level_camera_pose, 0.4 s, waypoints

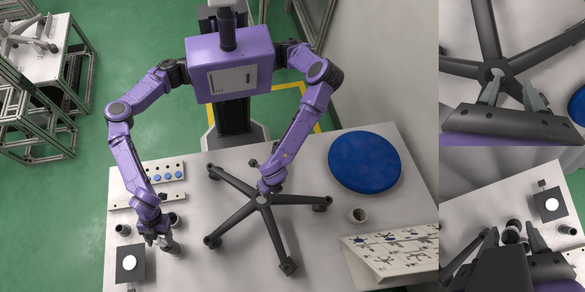R -293 954 125, -1 91 -42, -100 0 2, 58. L 96 1036 320, 0 100 0, 82 0 57, 48. Base. Camera 1211, -8 89 45, 100 9 0
R427739281499591458400500502058 L524759330500600500582500557048 B500500500

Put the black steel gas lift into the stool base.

R427739280499591458400500502058 L524758330500600501582499557048
